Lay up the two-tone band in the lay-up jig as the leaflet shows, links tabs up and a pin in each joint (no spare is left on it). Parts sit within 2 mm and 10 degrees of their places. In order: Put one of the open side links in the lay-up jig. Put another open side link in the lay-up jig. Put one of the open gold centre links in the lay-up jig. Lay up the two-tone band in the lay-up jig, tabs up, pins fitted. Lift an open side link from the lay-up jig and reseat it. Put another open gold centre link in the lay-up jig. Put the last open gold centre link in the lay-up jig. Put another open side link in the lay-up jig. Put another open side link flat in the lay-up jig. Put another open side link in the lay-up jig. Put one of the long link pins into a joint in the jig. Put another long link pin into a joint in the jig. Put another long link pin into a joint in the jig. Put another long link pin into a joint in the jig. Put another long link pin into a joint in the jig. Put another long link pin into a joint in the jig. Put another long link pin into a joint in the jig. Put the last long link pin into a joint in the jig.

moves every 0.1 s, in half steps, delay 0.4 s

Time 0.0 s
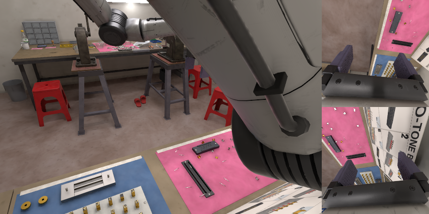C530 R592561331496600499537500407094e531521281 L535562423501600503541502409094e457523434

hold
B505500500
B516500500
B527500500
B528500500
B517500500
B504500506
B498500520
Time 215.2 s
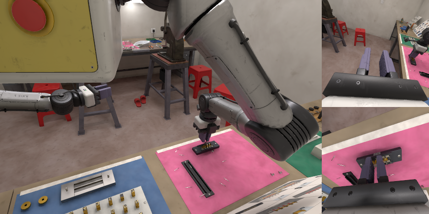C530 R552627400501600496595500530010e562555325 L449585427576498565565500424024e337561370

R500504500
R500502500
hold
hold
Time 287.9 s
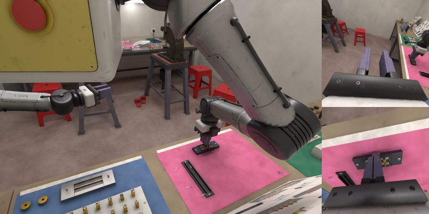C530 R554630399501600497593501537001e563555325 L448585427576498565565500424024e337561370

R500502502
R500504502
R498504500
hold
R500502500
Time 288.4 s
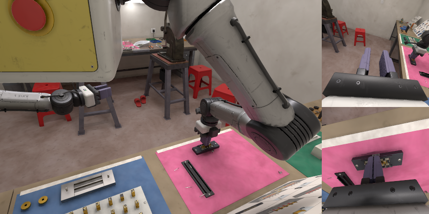C530 R554631399501600497593500538001e563555325 L449585427576498565565500424024e337561370

hold
hold
hold
hold
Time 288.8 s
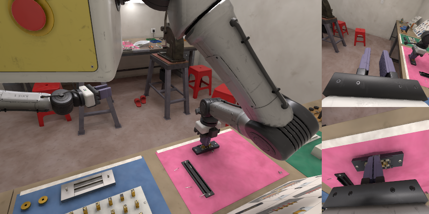C530 R554631399501600497593500538001e562555326 L449585427576498565565500424024e337561370

R500500498
hold
hold
hold
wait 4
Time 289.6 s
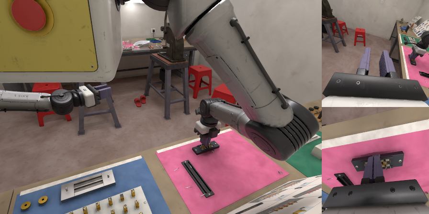C530 R554631399501600497593500538001e562555326 L449585427576498565565500424024e337561370

R500500500500500500514
R500500500500500500511
hold
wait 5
R500492500
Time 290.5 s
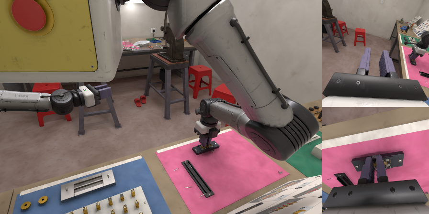C530 R554631399501600497593500538012e562555326 L449585427576498565565500424024e337561370

R500486500
R500486500500490500500
R496488496500480500500
R487488487500470500500
R477488479500464500500
R473492473498462500500
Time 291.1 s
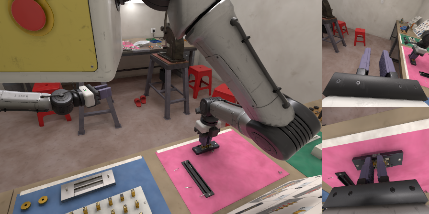C530 R554630399501600497593500538012e563555325 L449585427576498565565500424024e337561370

R471496471500462500500
R471498471500462500500
R469498469500462500500e510486492
R469498471500460500500
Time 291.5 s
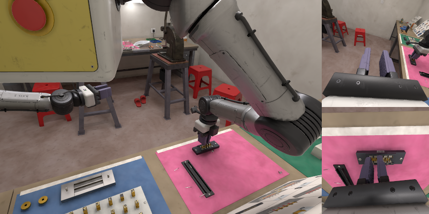C530 R552627397502600497583500556012e567551325 L449585427576498565565500424024e337561370

R469498471500460500500
R471500471500462500500
R469502469500462500500
R469502469500462500500
